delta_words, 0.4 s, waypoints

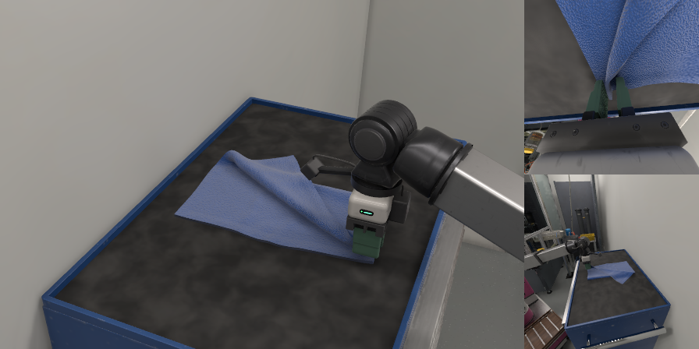R 165 584 729, 0 100 0, 37 0 93, 17. Camera 610, 1 54 84, 100 -2 0

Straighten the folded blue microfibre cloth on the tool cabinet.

R left 5 up 25 near 2 cw 4 tipleft 1 open 19
